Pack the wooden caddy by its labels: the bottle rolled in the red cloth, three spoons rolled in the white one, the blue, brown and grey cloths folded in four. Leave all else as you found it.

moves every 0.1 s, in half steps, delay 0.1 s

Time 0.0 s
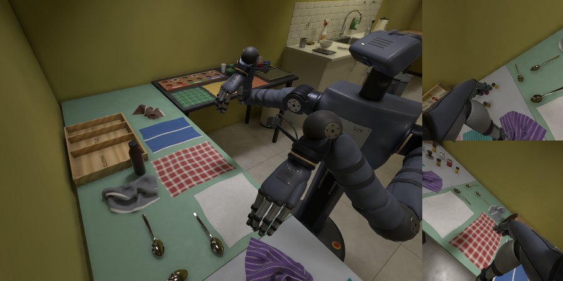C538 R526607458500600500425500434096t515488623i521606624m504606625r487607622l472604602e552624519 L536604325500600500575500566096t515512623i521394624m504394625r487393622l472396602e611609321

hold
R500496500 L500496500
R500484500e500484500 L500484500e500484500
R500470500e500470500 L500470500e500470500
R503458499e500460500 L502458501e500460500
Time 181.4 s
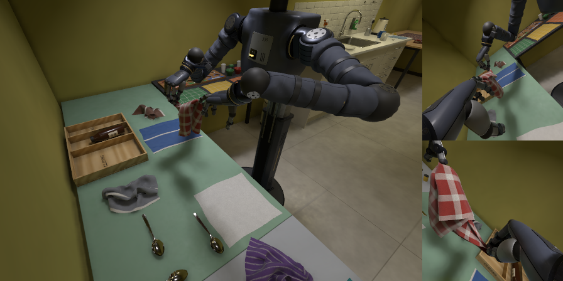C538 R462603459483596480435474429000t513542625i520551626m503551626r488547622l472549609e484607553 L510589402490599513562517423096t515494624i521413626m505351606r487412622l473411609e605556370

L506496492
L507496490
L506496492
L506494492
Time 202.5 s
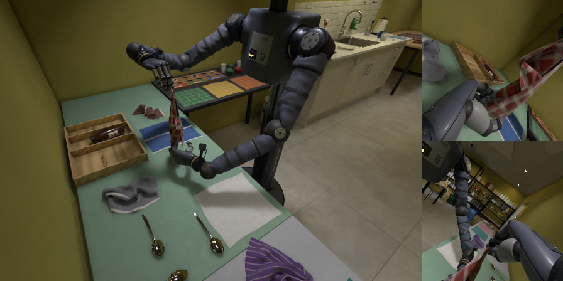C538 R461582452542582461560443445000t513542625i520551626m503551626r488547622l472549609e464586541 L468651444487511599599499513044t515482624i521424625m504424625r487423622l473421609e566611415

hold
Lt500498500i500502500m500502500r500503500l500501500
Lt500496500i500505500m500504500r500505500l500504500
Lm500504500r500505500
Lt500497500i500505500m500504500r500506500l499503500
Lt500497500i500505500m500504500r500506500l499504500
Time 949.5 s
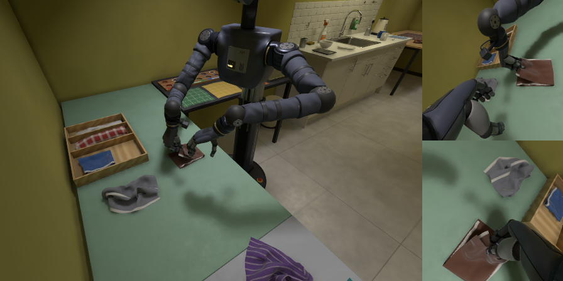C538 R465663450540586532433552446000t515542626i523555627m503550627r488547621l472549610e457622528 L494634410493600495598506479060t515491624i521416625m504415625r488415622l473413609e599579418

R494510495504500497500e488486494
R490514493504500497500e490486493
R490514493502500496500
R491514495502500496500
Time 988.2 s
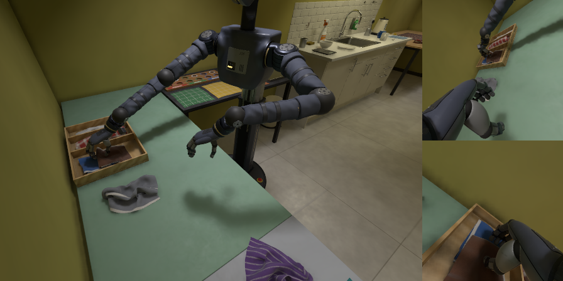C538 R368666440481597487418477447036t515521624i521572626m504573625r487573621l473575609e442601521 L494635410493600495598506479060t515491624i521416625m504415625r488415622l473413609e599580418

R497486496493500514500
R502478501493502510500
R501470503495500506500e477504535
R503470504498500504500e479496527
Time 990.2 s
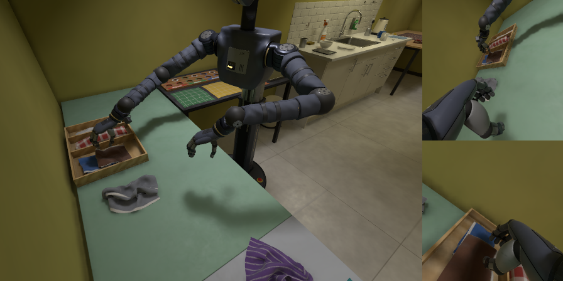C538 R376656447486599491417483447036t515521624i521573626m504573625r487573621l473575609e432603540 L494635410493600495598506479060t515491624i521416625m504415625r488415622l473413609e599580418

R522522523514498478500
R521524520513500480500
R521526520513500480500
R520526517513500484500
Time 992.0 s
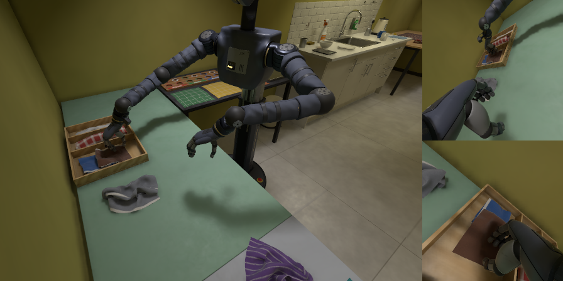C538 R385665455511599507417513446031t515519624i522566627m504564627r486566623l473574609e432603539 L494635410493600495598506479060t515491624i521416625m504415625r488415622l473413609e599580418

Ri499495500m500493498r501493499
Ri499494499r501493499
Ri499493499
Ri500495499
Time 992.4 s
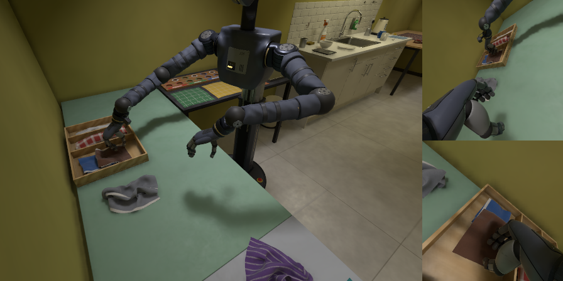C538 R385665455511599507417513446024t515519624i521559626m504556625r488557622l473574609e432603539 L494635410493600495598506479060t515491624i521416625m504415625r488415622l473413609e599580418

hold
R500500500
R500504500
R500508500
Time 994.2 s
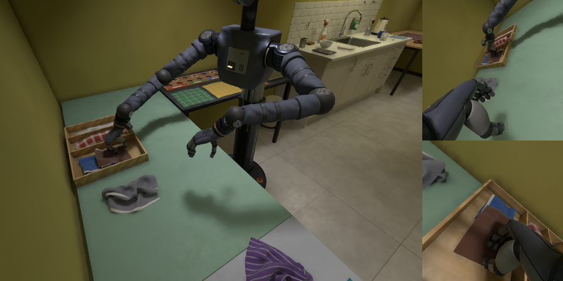C538 R385673455510599506417512446022t515519624i521555626m504556625r488556622l473574609e435606537 L494635410493600495598506479060t515491624i521416625m504415625r488415622l473413609e599580418

R500504500
R500504500
hold
hold
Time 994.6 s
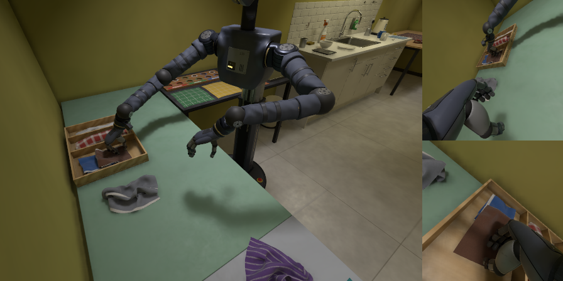C538 R385673455510599506417512446022t515519624i521555625m504556625r488556622l473574609e435606537 L494635410493600495598506479060t515491624i521416625m504415625r488415622l473413609e599580418

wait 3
R504504502
R506504505
R510504507
R515504510
R517504511
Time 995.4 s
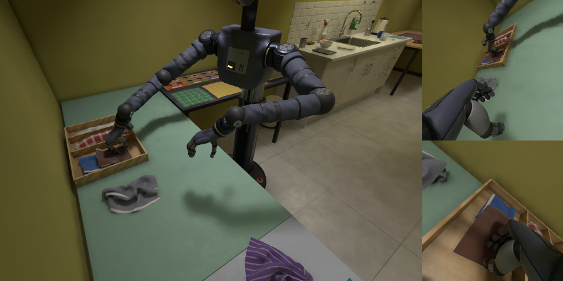C538 R386673456510599506417512446022t515519624i521555625m504556625r488556622l473574609e434607539 L494635410493600495598506479060t515491624i521416625m504415625r488415622l473413609e599580418

R517504511
R519506512503502499500
R519504512
R518504514
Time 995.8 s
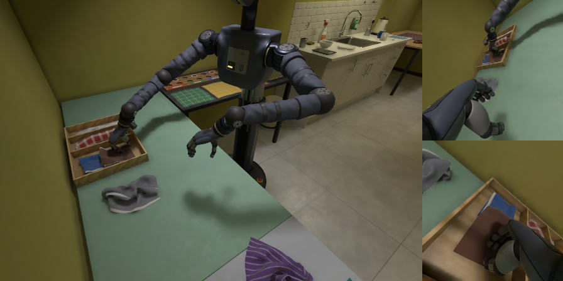C538 R390673458510599506416512447022t515519624i521555625m504556625r488556622l473574609e434609543 L494635410493600495598506479060t515491624i521416625m504415625r488415622l473413609e599580418

R518504514
R519504512
R515504510
R511504508
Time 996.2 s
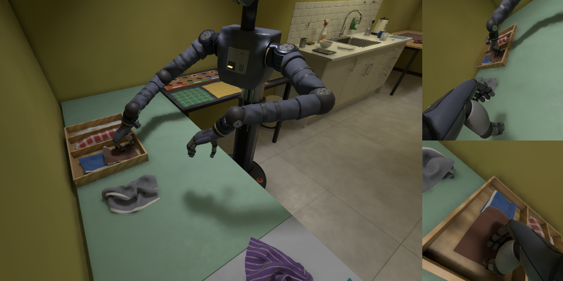C538 R394673460510599506416512447022t515519624i521555626m504556625r488556622l473574609e433610547 L494635411493600495598506479060t515491624i521416625m504415625r488415622l473413609e599580418

R511504506
R507506504
hold
hold
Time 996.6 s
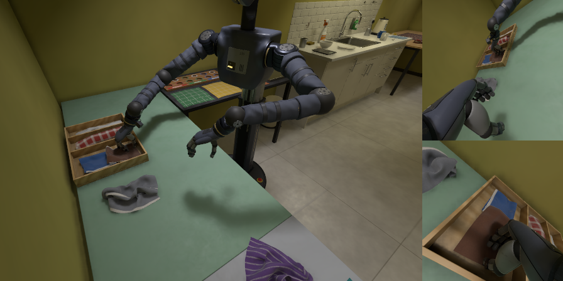C538 R395673461510599506416512447022t515519624i521555625m504556625r488556622l473574609e433610548 L494635411493600495598506479060t515491624i521416625m504415625r488415622l473413609e599580418

R500496500
R501488503
R499480502
R497472501
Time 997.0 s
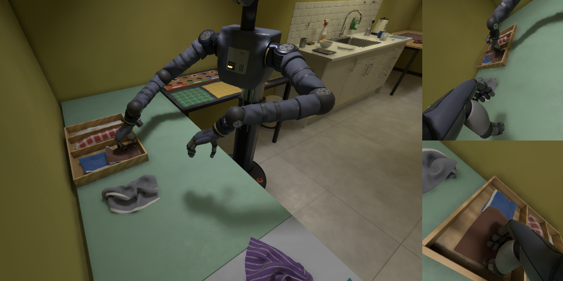C538 R395671461510599507416512447022t515519624i521555626m504556625r488556622l473574609e432610549 L494635410493600495598506479060t515491624i521416625m504415625r488415622l473413609e599580418

R496466500
R494468499
R489472499
R488476498
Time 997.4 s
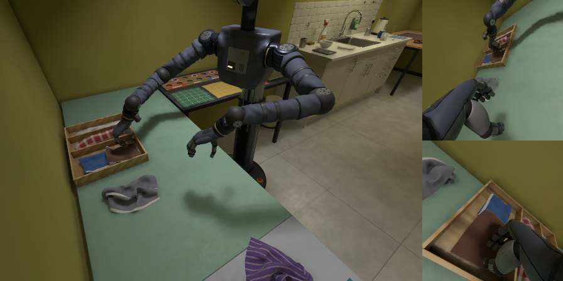C538 R394664461510599507416512447022t515519624i521555626m504556625r488556622l473574609e431607549 L494635410493600495598506479060t515491624i521416625m504415625r488415622l473413609e599580418

R489482499
R494488499
R497494501
hold
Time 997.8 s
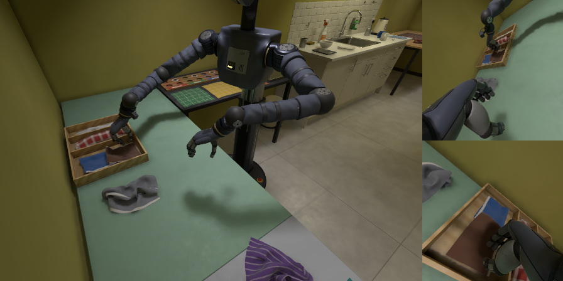C538 R392661461510599507416512447022t515519624i521555626m504556625r488556622l473574609e430606549 L494635410493600495598506479060t515491624i521416625m504415625r488415622l473413609e599580418

hold
R500500500
R498500499
R492498498
R483498498499500502500
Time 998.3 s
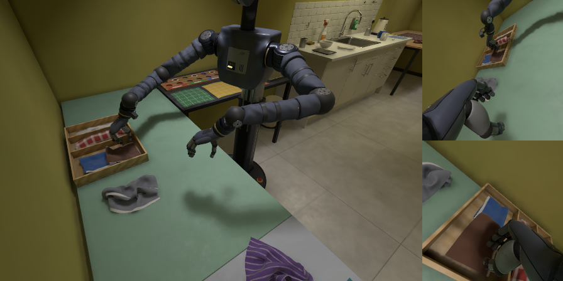C538 R391661461510599507416512447022t515519624i521555626m504556625r488556622l473574609e430606548 L494635410493600495598506479060t515491624i521416625m504415625r488415622l473413609e599580418

R475500496498498504500
R469500495497498505500
R469498495497500505500
R471498494495500504500
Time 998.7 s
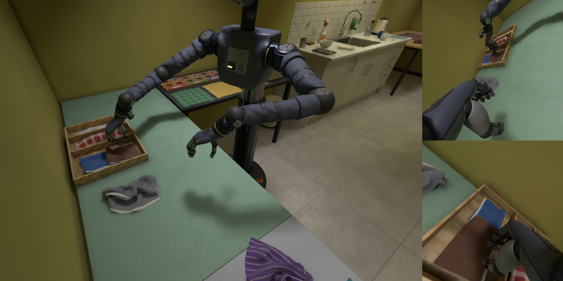C538 R385661460507600505416509446022t515519624i521555626m504556625r488556622l473574609e430605546 L494635410493600495598506479060t515491624i521416625m504415625r488415622l473413609e599580418

R473498495495500504500
R475500496497500505500
R480500494
R484502496498500504500
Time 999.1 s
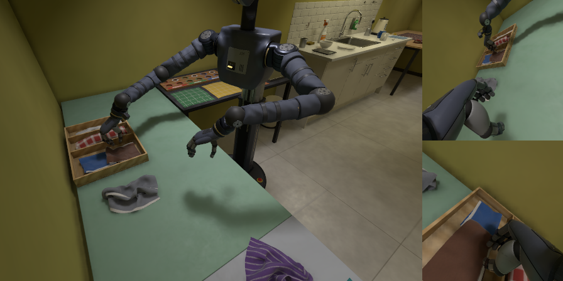C538 R379661459504600503416505446022t515519624i521555626m504556625r488556622l473574609e430604544 L494635410493600495598506479060t515491624i521416625m504415625r488415622l473413609e599580418

R485510494
R485520494
R489526494
R493530496
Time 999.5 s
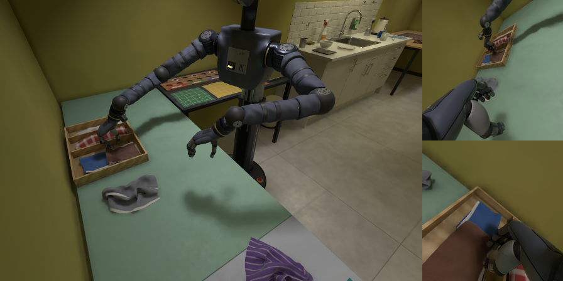C538 R376665457504600502416504446022t515519624i521555626m504556625r488556622l473574609e432604540 L494635410493600495598506479060t515491624i521416625m504415625r488415622l473413609e599580418

R496528498
R498522499
R500516500
R499512502
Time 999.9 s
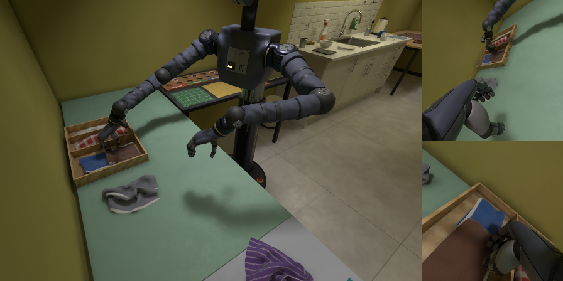C538 R376670457503600502416504446022t515519624i521555626m504556625r488556622l473574609e434605538 L494635410493600495598506479060t515491624i521416625m504415625r488415622l473413609e599580418

hold
R500502500
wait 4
R500502500
R500504500
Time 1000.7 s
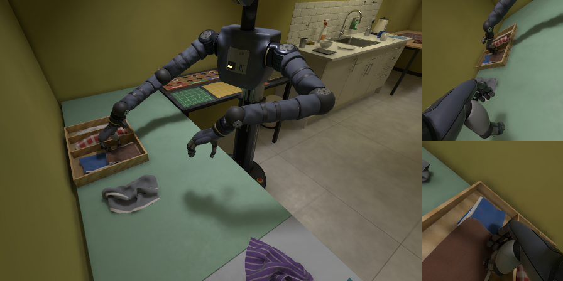C538 R376671457503600502416504446022t515519624i521555626m504556625r488556622l473574609e434605538 L494635410493600495598506479060t515491624i521416625m504415625r488415622l473413609e599580418

R502504501
R502504501
R500504500
R500504500
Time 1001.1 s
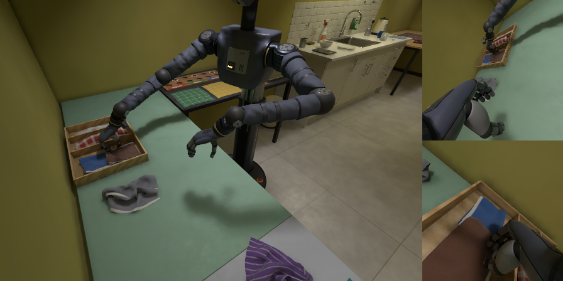C538 R376672457503600502416504446022t515519624i521555626m504556625r488556622l473574609e434606537 L494635410493600495598506479060t515491624i521416625m504415625r488415622l473413609e599580418

R500504500
R500506500
hold
hold
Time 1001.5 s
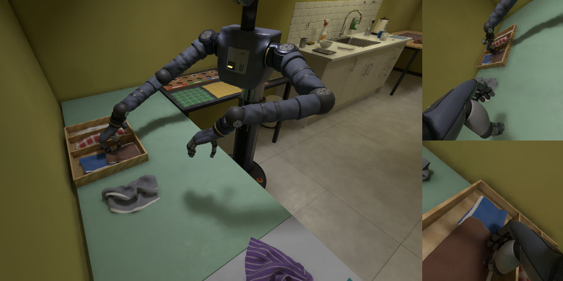C538 R376673457503600502416504446022t515519624i521555626m504556625r488556622l473574609e435606537 L494635410493600495598506479060t515491624i521416625m504415625r488415622l473413609e599580418

R499504502
R500494500t500505500i500517499m501516500r500512500l500499500
R500480500t500496500i499526498m501528499r500517500l500507500
R503462504498500504500t500490500i499533498m501535498r500522500l500511500
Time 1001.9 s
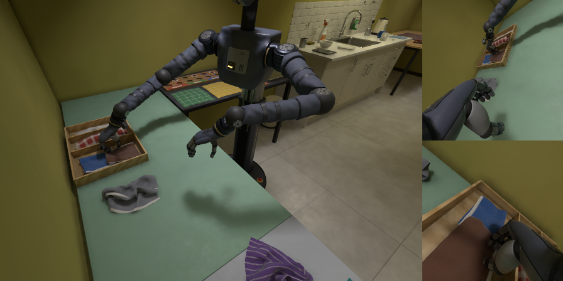C538 R376671457503600502416504446034t515520624i521569625m504570625r488566622l472575610e434605538 L494635410493600495598506479060t515491624i521416625m504415625r488415622l473413609e599580418

R510440507494500508500i500517500m500517500
R519432515491500513500i500505501m500503501r500512500l500506500
R528436519491498513500l500503500
R536446526492494511500i500498501
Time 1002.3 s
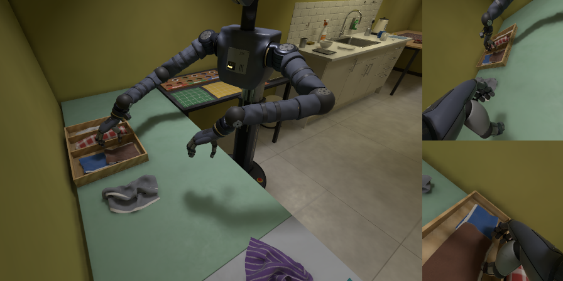C538 R379657459494600496417493445061t515510624i521585625m504586625r488583622l472586610e430606551 L494635411493600495598506479060t515491624i521416625m504415625r488415622l473413609e599580418

R543458529494492511500
R550468538496490507500
R556472545497488505500e490492571
R560474549498486508500e492488572
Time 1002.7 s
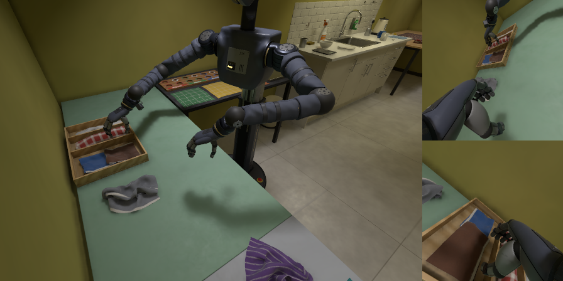C538 R390649467487599492422485440060t515509624i521585626m504585625r488584622l472587610e427606567 L494635410493600495598506479060t515491624i521416625m504415625r488415622l473413609e599580418

R564478551498488508500e494488571
R564482551497488505500
R560484549499486502500
R558486548500484500500
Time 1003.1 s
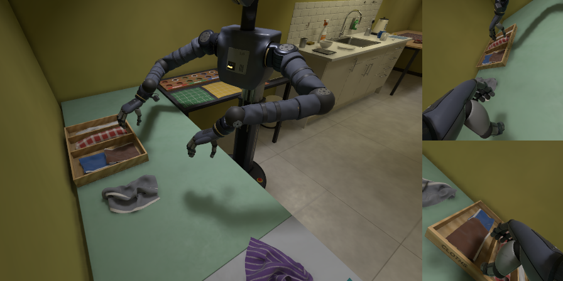C538 R403644478483598488429480433060t515509624i521585626m504585625r488584622l472586610e427603582 L494635410493600495598506479060t515491624i521416625m504415625r488415622l473413609e598580418

R556486548501482498500
R556486548500480496500
R556486548501480494500
R555490547503482495500
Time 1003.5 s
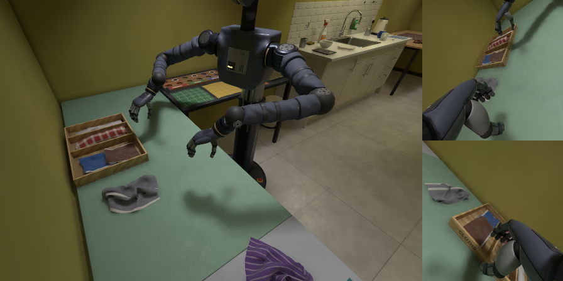C538 R418641490487598486440481422060t515509624i521585626m504585625r488584622l472586610e427596595 L494635410493600495598506479060t515491624i521416625m504415625r488415622l473413609e599580418

R548492541502484496500
R541494535499486497500
R529496526499490497500
R518498516501492498500
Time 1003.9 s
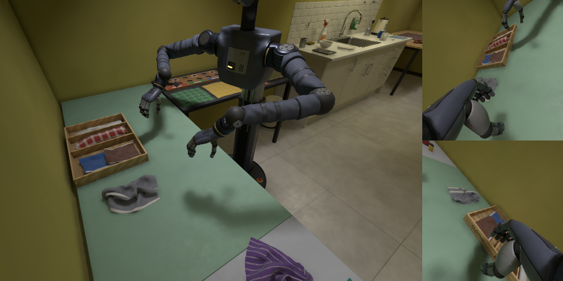C538 R425640497490598485446482418060t515509624i521585626m504585625r488584622l472586610e428589604 L494635410493600495598506479060t515491624i521416625m504415625r488415622l473413609e599580418

R508500506501496498500
R502500501
R500500500
hold
B503500500
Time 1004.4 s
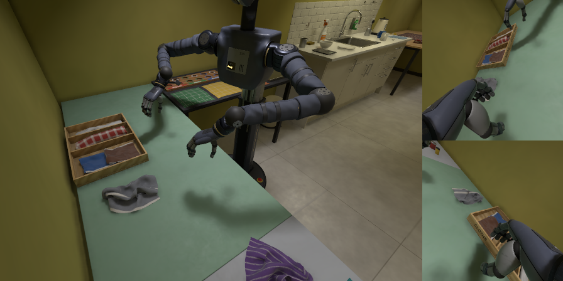C538 R426640498491598485448483416060t515509624i521585626m504585625r488584622l472586610e428588605 L494635410493600495598506479060t515491624i521416625m504415625r488415622l473413609e599580418

B513500500
B528500500
B541500500
B549500500
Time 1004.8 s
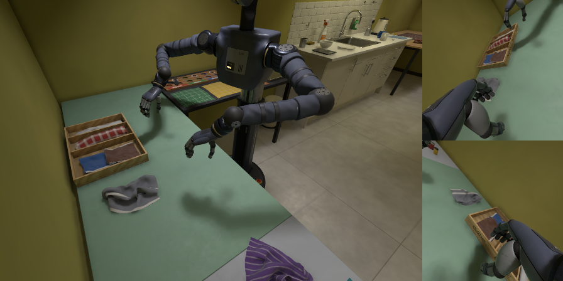C538 R420639490490598485448482417060t515509624i521585626m504585625r488584622l472586610e421588596 L488635403492600494598506479060t515491624i521416625m504415625r488415622l473413609e591580410

B551500500
B546500500
B535500500
B519500500
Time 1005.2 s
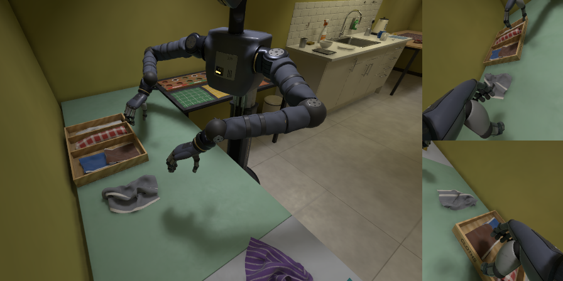C538 R407640474491599486448483417060t515509624i521585626m504585625r488584622l472586610e409588581 L475636387493600495598506479060t515491624i521416625m504415625r488415622l473413609e579580394

hold
hold
hold
hold
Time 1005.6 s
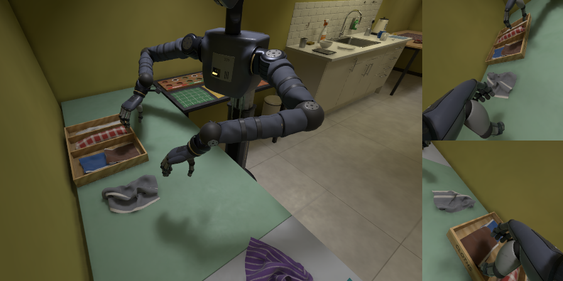C538 R407639473491598485448482417060t515509624i521585626m504585625r488584622l472586610e408588580 L474635386493600495598506479060t515491624i521416625m504415625r488415622l473413609e578580393

hold
hold
hold
hold
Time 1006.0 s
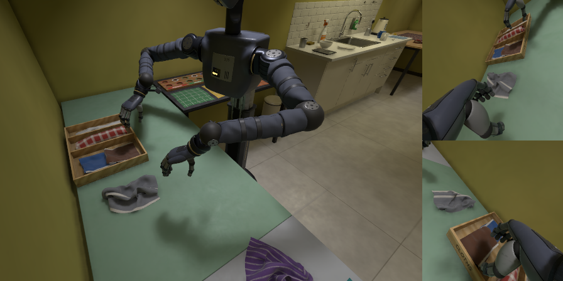C538 R406640473491598485448483417060t515509624i521585626m504585625r488584622l472586610e408588580 L474635385493600495598506479060t515491624i521416625m504415625r488415622l473413609e578580393

Lt499506500i500507500m500508500r500509500l498503500
Li502505501m499505502r497506502
Li502505501m499505502r497505502l499503500
Li501505501m499505501r498506501l501504500
